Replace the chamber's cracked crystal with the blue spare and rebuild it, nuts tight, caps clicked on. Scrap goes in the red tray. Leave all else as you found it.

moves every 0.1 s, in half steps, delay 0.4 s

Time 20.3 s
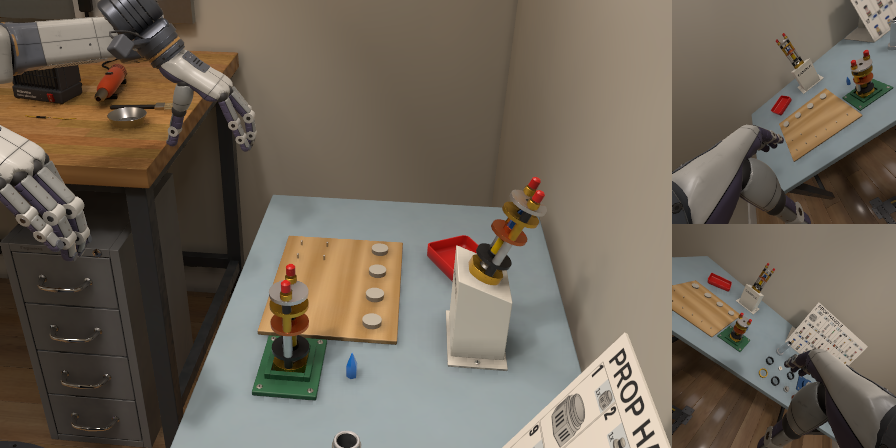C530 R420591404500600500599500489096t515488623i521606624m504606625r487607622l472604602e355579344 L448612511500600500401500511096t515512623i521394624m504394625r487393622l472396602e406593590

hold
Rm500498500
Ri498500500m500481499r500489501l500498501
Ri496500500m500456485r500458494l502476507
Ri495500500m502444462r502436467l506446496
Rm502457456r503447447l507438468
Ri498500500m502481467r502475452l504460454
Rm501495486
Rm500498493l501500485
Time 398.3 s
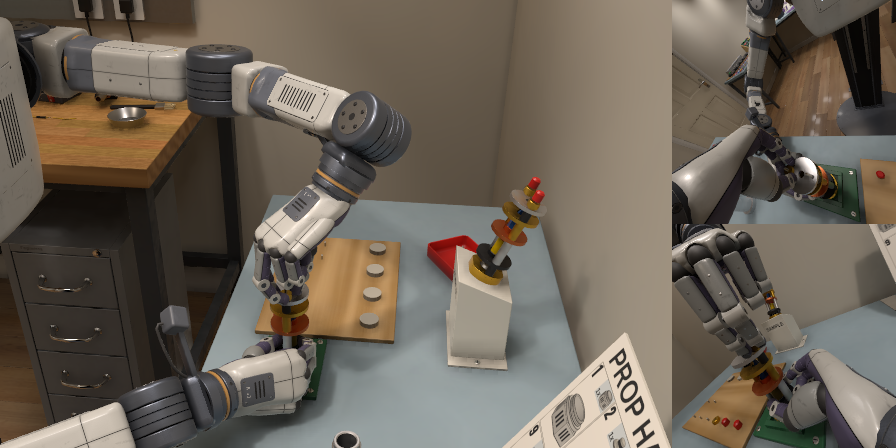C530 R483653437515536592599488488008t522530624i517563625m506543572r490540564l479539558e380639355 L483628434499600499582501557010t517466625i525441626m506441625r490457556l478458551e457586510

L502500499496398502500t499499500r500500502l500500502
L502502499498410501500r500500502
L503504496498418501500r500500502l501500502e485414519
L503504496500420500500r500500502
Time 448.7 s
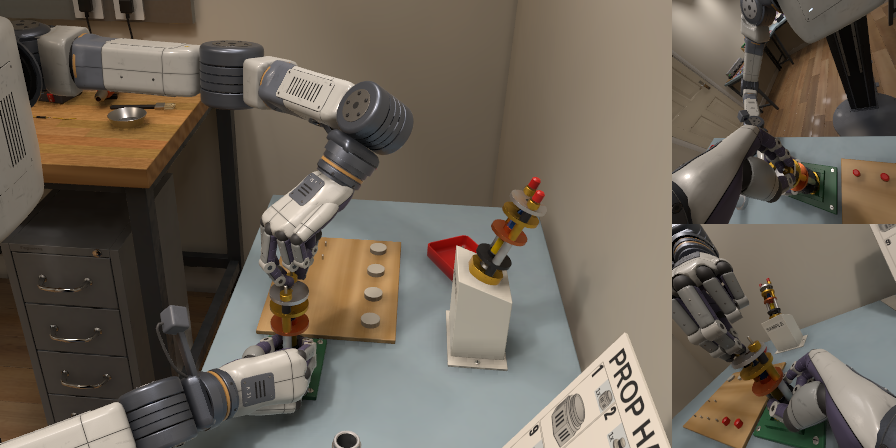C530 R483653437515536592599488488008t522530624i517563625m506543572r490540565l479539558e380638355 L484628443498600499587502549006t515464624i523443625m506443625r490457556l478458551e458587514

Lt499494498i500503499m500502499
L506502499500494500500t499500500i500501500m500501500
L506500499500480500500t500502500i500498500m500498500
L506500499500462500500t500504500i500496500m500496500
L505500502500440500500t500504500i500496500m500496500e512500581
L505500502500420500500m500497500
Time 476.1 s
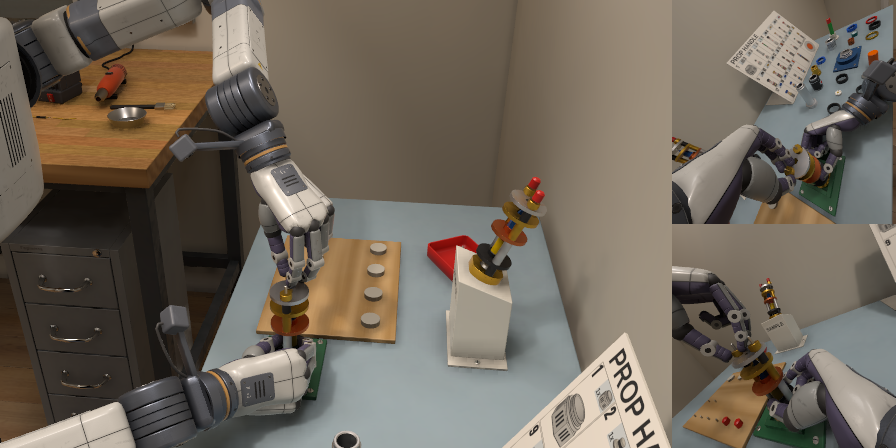C530 R483653437515536592599488488008t522530624i517563625m506543572r490540565l479539558e380638355 L483628443501600499438502579009t515466624i524442625m506443625r490460566l478461560e455558542

L506504499500588500500t499489497i499507498m500503499l501500498
L506504499500596500500t498487496i498508497m500504499r500500497l500500498
L506504499500602500500t497488496l500500498
L505504497500604500500i498510497r500499497l500500498e505532403
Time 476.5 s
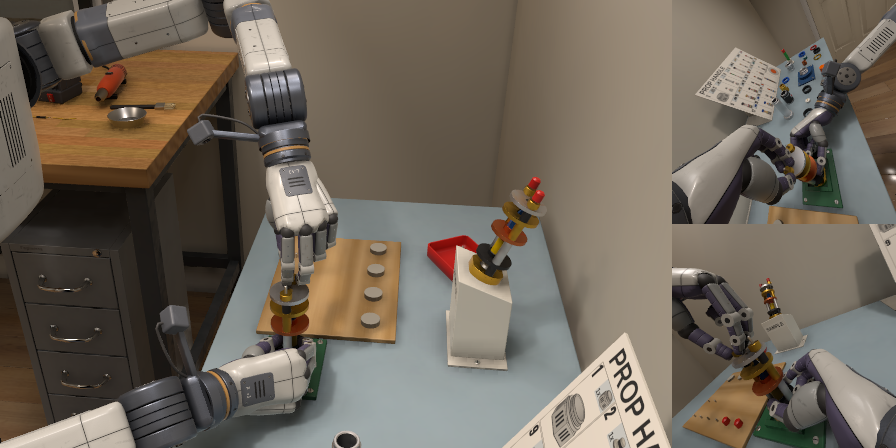C530 R483653437515536592599488488008t522530624i517563625m506543572r490540565l479539558e380638355 L483628443500600498481502598006t517464623i524443625m506444624r490460562l479460557e458573546

L504504498502596499500t495489496i498511496l500499498
L504504498502584499500
L504504498502564499500
L504504498500548500500t493489496m500501499r500499499l500499499
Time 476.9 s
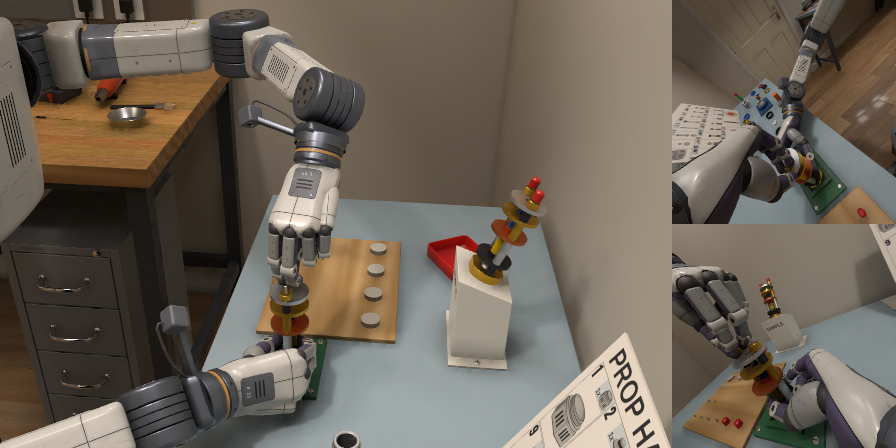C530 R483653437515536592599488488008t522530624i517563625m506543572r490540565l479539558e380638355 L484628443499600498544502590004t519462623i524441626m506445624r490460559l479460554e460585533

L502504499502528499500
hold
L503506501502504499500m501499501r499499499l500499499
Lt498495498i498506498m501496502
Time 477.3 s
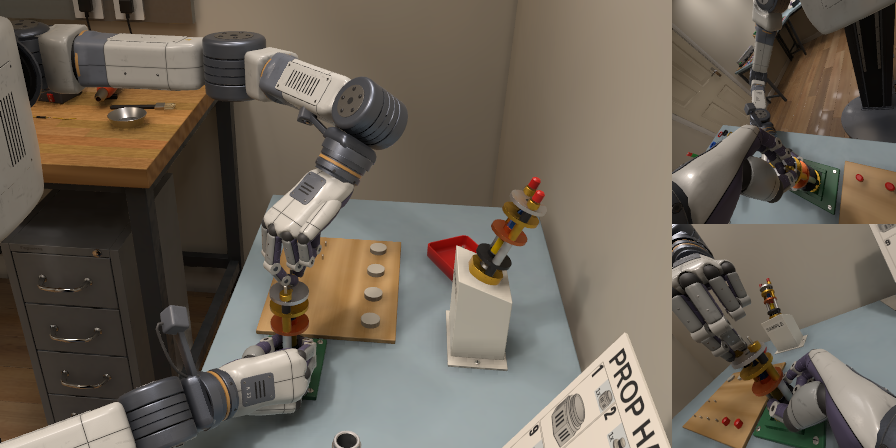C530 R483653437515536592599488488008t522530624i517563625m506543572r490540565l479539558e380638355 L484628443498600499583502556003t519463624i524442626m506446624r490459558l478459552e459586516

Lt499498499i499505498m501495502r500500501l501501501
L504502498500500500500r500501503l501501502
hold
Lt499496499r500500503l500501502
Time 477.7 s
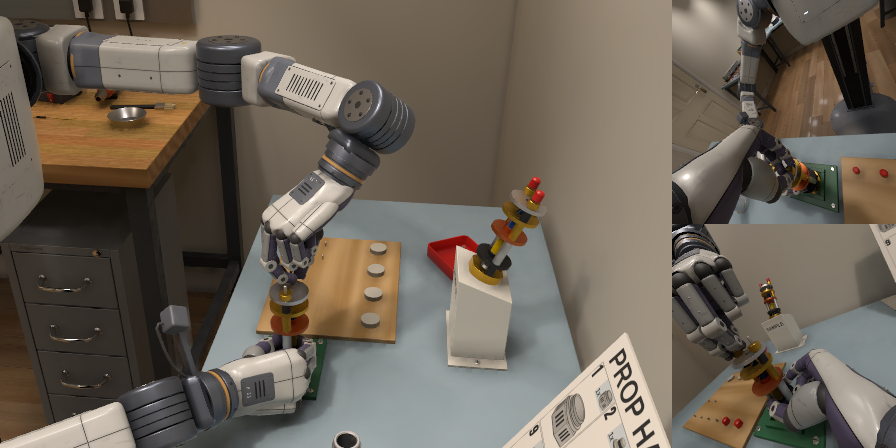C530 R483653437515536592599488488008t522530624i517563625m506543572r490540565l479539558e380638355 L484628443498600498588503548002t513462623i524443625m506447623r490458556l478458551e458585514

Li499503499m500501499
Lt500496499i499502500m500503499
Ll501500501
L504504498
